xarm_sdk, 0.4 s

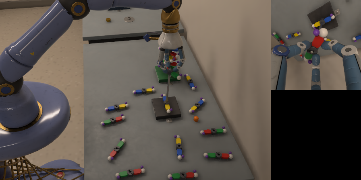R 632 80 1009, 1 -23 -97, 86 50 -11, 26, tips 0 -21 147, 18 11 146, -18 11 146. Base. Camera 380 -711 1675, 11 72 -69, 99 -15 0
arm.set_servo_cartesian([632.4, 80.1, 1009.1, -173.6, 11.5, 121.7])
arm.set_gripper_position(156)
arm.move_thumb(0.0, -21.3, 146.9)
arm.move_index(17.7, 10.6, 146.3)
arm.move_middle(-18.3, 11.0, 146.3)
base.move(0.0, 0.0, 0.0)

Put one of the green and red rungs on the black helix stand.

arm.set_servo_cartesian([631.5, 80.5, 993.1, -173.6, 11.5, 121.7])
arm.set_gripper_position(149)
arm.move_thumb(0.0, -20.5, 146.8)
arm.move_index(17.5, 10.3, 146.3)
arm.move_middle(-17.8, 10.1, 145.9)
base.move(0.0, 0.1, 0.0)
